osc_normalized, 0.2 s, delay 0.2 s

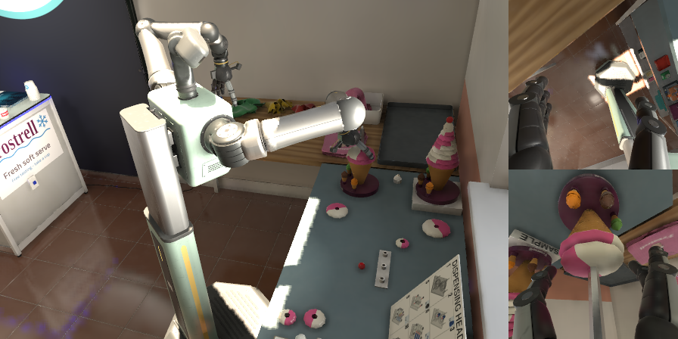R 676 -150 972, 53 4 -84, -4 100 2, 111, tips 0 -67 145, 23 86 142, 0 62 147, -23 82 143. L 347 321 1158, 0 0 -100, 0 -100 0, 126, tips 0 76 145, 23 -74 147, 0 -74 147, -23 -74 147. Base. Camera -408 -1217 1902, 40 73 -55, 84 -54 -10

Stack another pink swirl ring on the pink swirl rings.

[-0.052, -0.224, 0.048, -0.002, 0.008, -0.013, -0.82, 0.000, 0.010, -0.001, 0.000, 0.000, 0.000, 0.000, 0.000, 0.000, 0.000, 0.036, -0.034, 0.000, 0.000, 0.000, 0.000, 0.000, 0.000, -1.00, 0.000, 0.000, 0.000, 0.000, 0.000, 0.000, 0.000, 0.000, 0.000, 0.000, 0.000, 0.000, 0.000, 0.000, 0.000]
